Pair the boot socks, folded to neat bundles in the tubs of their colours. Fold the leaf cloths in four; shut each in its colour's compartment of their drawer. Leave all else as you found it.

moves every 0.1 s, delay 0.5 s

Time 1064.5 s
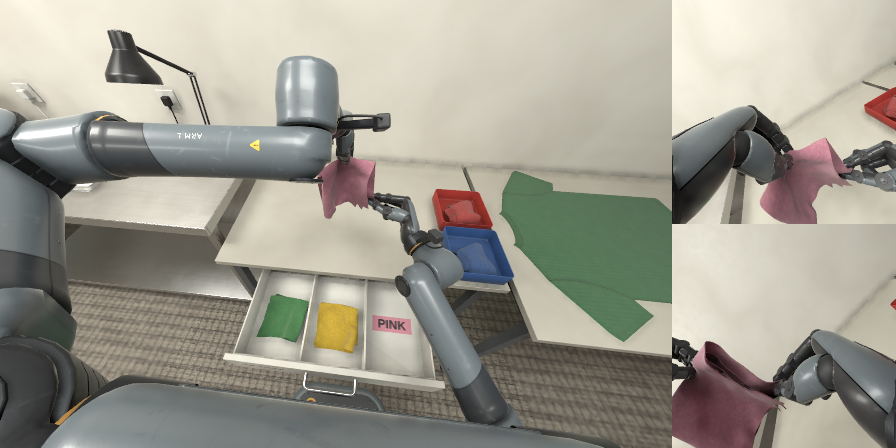C550 R524596350411498546546498589000t516539624i524551625m506548625r486543557e574619222 L504567352516598515491517402000t519456621i525441625m506445623r486457557e405535303 E506550

R504484500498493486500e538467523 L496505501499499491500
R503483501499493485500 L497506501499498491500
R502482501500493486500 L498506500499498490500
R502482501501493486500 L497507500498498490500
R502483501502493486500 L497507501498498490500
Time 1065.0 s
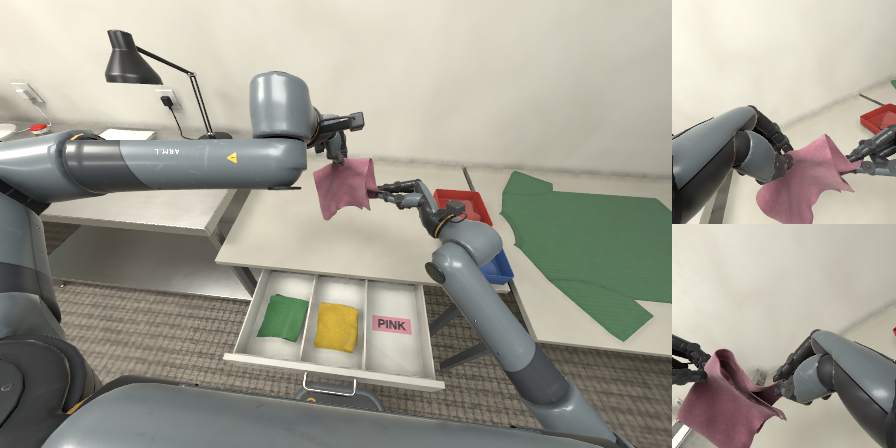C550 R528588349410525536536495593000t516540624i524551625m506548624r486543557e595609231 L501569353530594514494517402000t519456621i525441625m506445623r486457557e397539297 E506550

R501483501502493486500 L497507501499498490500
R501483502501493486500 L497508500499498490500e491505490
R501484502501492485500 L498508500498498490500
R500486502502492485500 L499507500498498491500
R499488502502493486500 L499506500499498492500
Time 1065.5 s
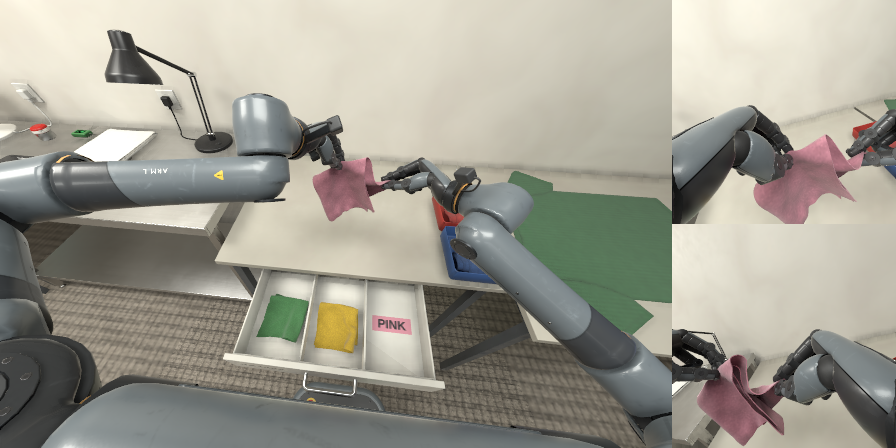C550 R530580349416548524521489597000t516540624i524551625m506548624r486543557e612591242 L500572353546588513500515401000t519456621i525441625m506445623r486457557e392543292 E506550

R499488502502492487500 L499505500499498493500
R499489502503492487500 L499505500499499494500
R499490501504491487500 L500504500499499495500
R498490501504491488500 L501504500499498495500
R498491502504491488500 L501503500500498495500
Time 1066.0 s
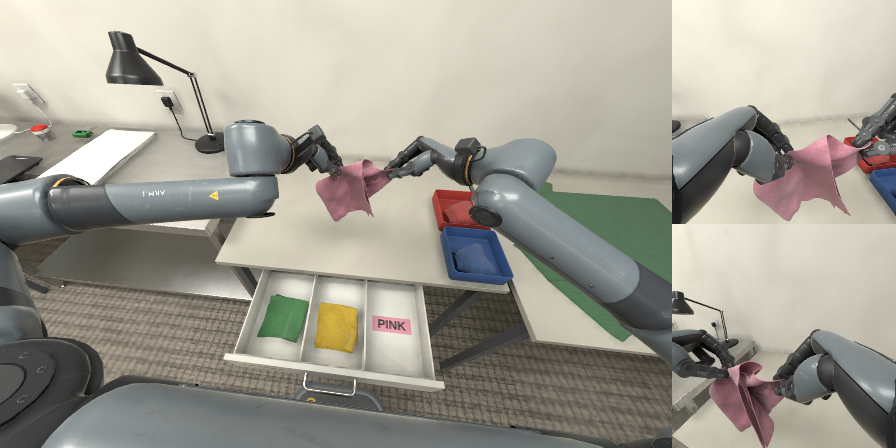C550 R531573350429569515504483598000t516540624i524551625m506548624r486543557e619575252 L499576353560579512506511401000t519456621i525441625m506445623r486457557e388547288 E506550

R498491502504491487500 L501504500500499496500
R498492501504491487500 L501504500500499496500
R497493501503492487500 L501504500499498495500
R497493501503492487500 L501503500499498495500
R497493501504491488500 L501503500499499496500
